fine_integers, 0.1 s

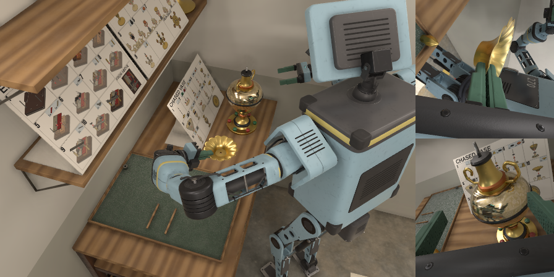R 462 -95 324, 53 81 -25, 79 -58 -20, 110. L 294 387 249, 1 -92 -39, -3 -39 92, 2. Base. Camera -439 818 1274, 58 -34 -74, -51 -86 -1
46232,-9543,32432,-18983,-7905,-13084,10959,29420,38706,24939,19726,-176,288,156,0,0,0

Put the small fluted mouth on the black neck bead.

46223,-9545,32436,-18981,-7908,-13085,10959,31322,37009,28032,19656,-237,382,0,-2,-10,-2
